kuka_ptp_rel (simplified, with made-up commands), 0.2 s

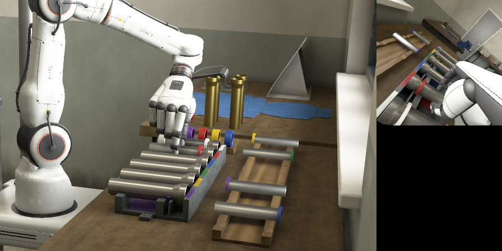R joints -43 -3 116 -70 120 96, 384 129 54, -1 -9 -100, 1 -100 9, 21, tips 21 35 177, 21 94 178, 9 63 95, -14 59 84, -31 58 76. Torso joints 342. Camera 750 -1450 495, -20 95 -23, 97 22 5

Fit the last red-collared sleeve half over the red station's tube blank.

PTP_REL {A1 -0.69, A2 0.78, A3 -0.16, A4 -1.36, A5 1.08, A6 0.28}
GRIP(6.4)
